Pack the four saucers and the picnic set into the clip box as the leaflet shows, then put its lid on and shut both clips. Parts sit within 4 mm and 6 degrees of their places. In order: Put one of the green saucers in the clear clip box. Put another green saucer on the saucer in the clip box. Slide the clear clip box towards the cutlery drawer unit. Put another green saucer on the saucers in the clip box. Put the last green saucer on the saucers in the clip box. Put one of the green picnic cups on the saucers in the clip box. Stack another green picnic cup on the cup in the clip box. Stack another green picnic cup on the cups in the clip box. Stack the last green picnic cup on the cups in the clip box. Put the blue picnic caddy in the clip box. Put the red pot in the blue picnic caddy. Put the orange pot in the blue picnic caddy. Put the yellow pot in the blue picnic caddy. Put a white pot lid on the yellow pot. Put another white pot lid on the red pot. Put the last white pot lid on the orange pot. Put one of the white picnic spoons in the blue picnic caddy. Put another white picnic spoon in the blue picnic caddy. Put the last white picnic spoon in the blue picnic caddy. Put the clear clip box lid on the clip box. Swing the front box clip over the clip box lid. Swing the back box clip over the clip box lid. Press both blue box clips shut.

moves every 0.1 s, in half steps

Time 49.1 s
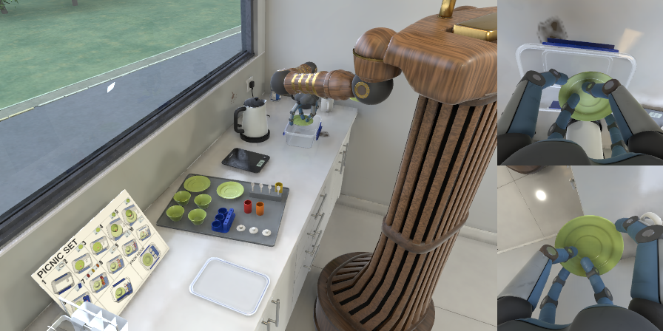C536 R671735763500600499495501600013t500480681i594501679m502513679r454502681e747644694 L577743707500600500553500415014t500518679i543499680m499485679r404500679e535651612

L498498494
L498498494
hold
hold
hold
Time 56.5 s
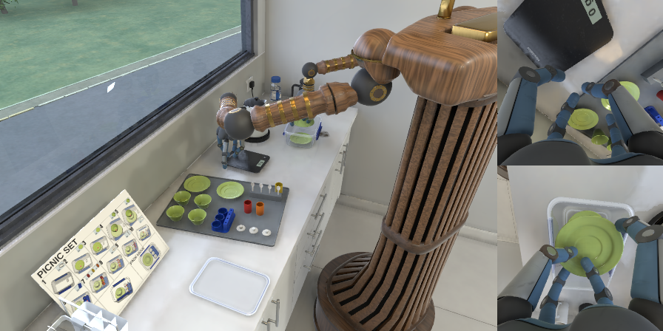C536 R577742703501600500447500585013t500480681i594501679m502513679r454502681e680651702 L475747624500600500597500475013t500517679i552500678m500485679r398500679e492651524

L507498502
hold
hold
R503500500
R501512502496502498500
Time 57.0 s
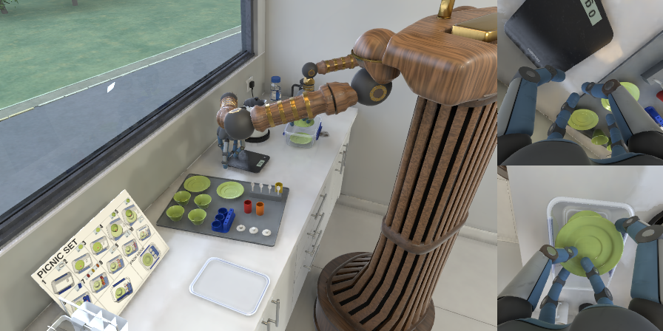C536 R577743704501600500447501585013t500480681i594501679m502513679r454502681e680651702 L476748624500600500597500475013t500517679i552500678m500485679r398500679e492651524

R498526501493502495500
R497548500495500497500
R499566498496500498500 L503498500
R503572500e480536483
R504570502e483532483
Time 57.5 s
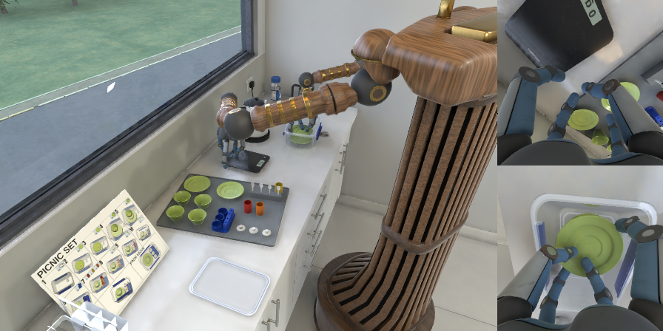C536 R576758704504600495448506585013t500480681i594501679m502513679r454502681e675659699 L476748625500600500597500475013t500517679i552500678m500485679r398500679e492652524

R504556502e484528485 L504496499
R504542499
R503526500
R502518499
R502508499
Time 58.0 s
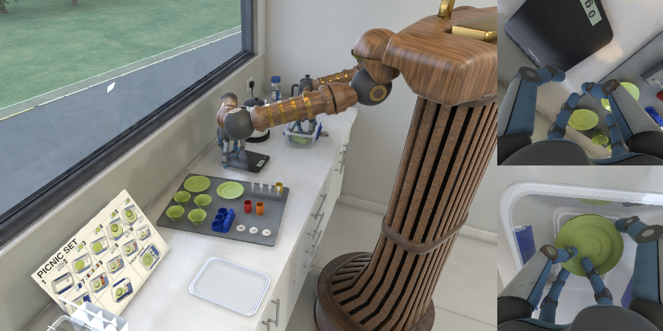C536 R576768704504600495448506585013t500480681i594501679m502513679r454502681e673664696 L476747624500600500597500475013t500517679i552500678m500485679r398500679e492651524

hold
hold
R502498496
R500498494
R500498494
hold
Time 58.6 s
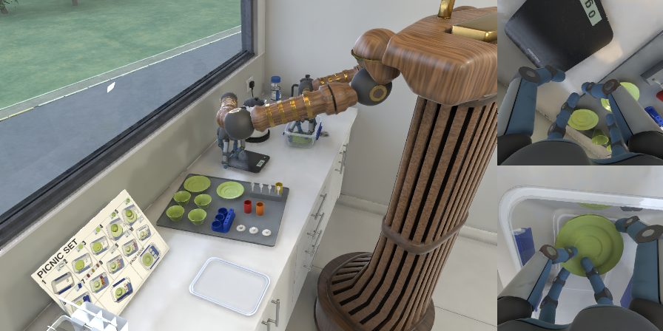C536 R576768703503600496448506585013t500480681i594501679m502513679r454502681e673665696 L476748624500600500597500475013t500517679i552500678m500485679r398500679e492651524

hold
hold
Rt500505496i505500500m496504500r491500500
Rt500508495m494506501
Rt500509493m493507501r491500499
Rt500501500i505500500m498502501r496500500
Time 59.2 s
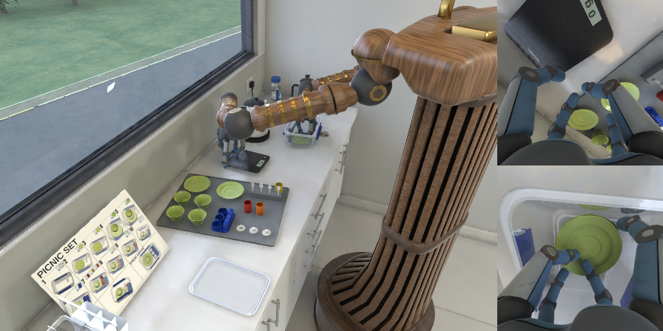C536 R576768703503600495448506585011t500487676i598501679m497518679r447502681e673665696 L476748624500600500597500475013t500517679i552500678m500485679r398500679e492651524

Rt500496503i504500500m502498500r500499499
Rm505496500r502499500
Rt500497502i504499500
Ri505499500m502498500r502499500
Ri505498499
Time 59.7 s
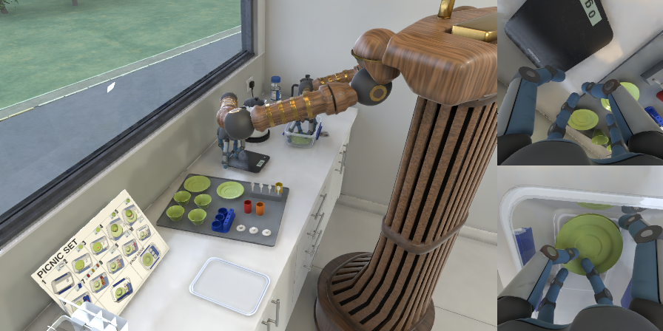C536 R576768703503600495448506585012t500483679i603500679m500515679r447501680e673665696 L476747625500600500597500475013t500517679i552500678m500485679r398500679e492651524

hold
Ri501499498
Ri501500498
Ri501501498
Ri498502499
R504500499i497503501
R504502499i498501502
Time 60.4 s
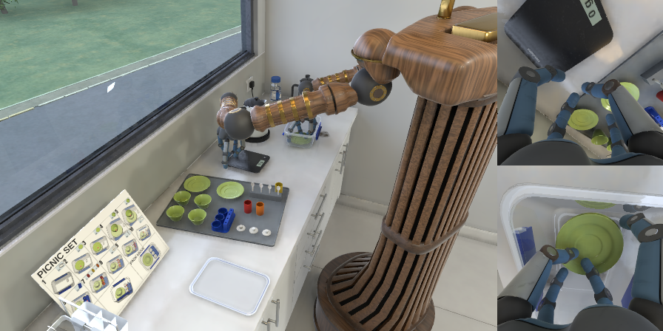C536 R576768703503600495448506585012t500483679i602501677m500515679r448501680e673665696 L476747624500600500597500475013t500517679i552500678m500485679r398500679e492651524

R503502500r500500499
R503502500i500498501
R503502497m499500499
R504502499m499501499
R506502500m499502499
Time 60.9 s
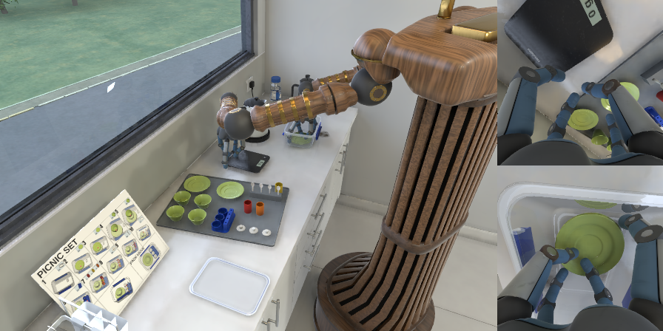C536 R576769703503600496448506585011t500483679i602500679m500514678r448501679e673665696 L476747624500600500597500475013t500517679i552500678m500485679r398500679e492651524

R505502503m499503501
R505500503m499504502
Rm499504503
Rm499503503
Rm499501502
R503502500m499502502
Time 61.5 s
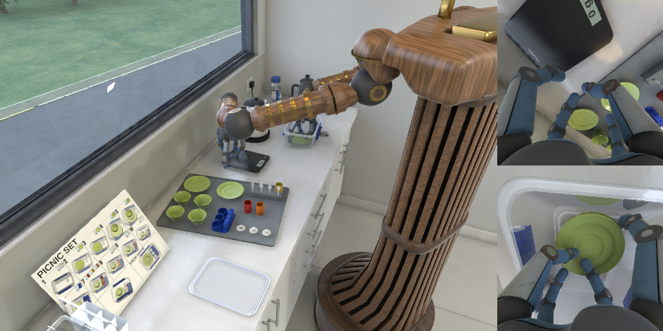C536 R576769704503600496448505585011t500483679i602500679m500513678r448501679e673665696 L476747624500600500597500475013t500517679i552500678m500485679r398500679e492651524

Rm499503503
R504502499m499506503
R503496500m499508504
R504482502m499510504
R505464506m499510504
R505448509m500502500
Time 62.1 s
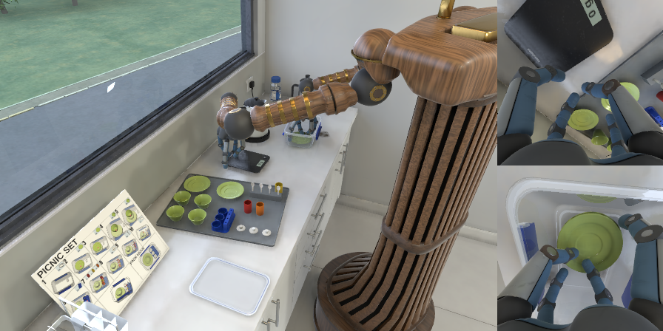C536 R577765704503600496448505585018t500483679i602500679m499521682r448501679e675664697 L476748625500600500597500475013t500517679i552500678m500485679r398500679e492651524

R505436509m501496498r500499500e502466514
R504420505m501493497e502458517
R500404503500498500500e502454517
R500410503500486500500e499456514
R501428504500474500500e496462511
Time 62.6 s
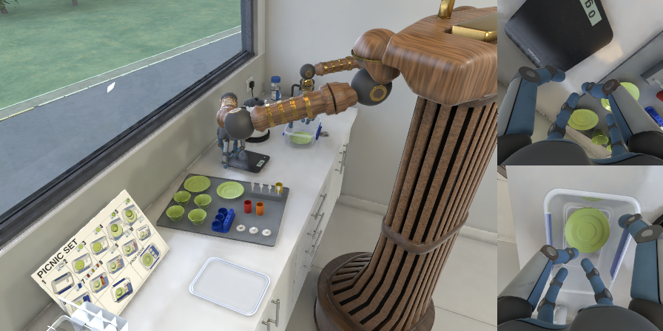C536 R577744706503600496444505583013t500483679i602500679m500516680r448500679e678653702 L476747624500600500597500475013t500517679i552500678m500485679r398500679e492651524

R500456506501468502500e492474507
R500478506501464502500e491484502
R500488506500462503500e490490501
R500492506500462503500e493492501
R501492507501464502500
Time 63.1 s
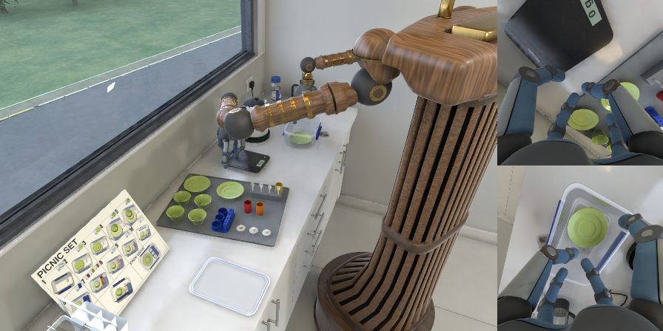C536 R576737708502600498420503560013t500483679i602500679m500515680r448500679e678647703 L476748625500600500597500475013t500517679i552500678m500485679r398500679e492651524

R501490507503464503500
R500488506503466503500
R501490504501470502500
R501494504501480502500
R503498503501488502500
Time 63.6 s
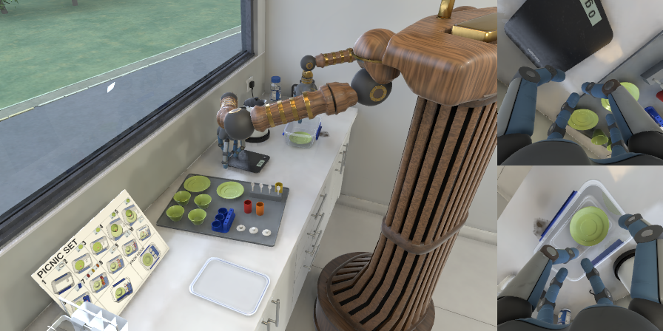C536 R575735710500600500406500534013t500483679i602500679m500515680r448500679e678645704 L476747624500600500597500475013t500517679i552500678m500485679r398500679e492651524

hold
R504498499500498500500
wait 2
Rt500499500i501500500r499500500
Rt500486505i508500498m500513504r486500503
Rt500459510i522500493m500544509r455500502
